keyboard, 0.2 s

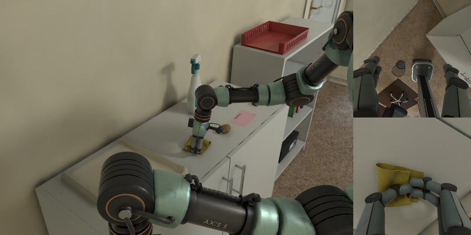R 73 772 1024, -11 99 5, -23 2 -97, 0, tips 0 -8 130, 12 5 131, -12 4 132. L -65 531 314, 0 100 0, -10 0 100, 126, tips 0 75 145, 12 -74 147, -12 -74 147. Camera 778, 0 52 85, 100 0 0

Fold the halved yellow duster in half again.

R> d1 w3 thumb 0 3 -1 index 0 -2 -1 middle 0 -1 -1
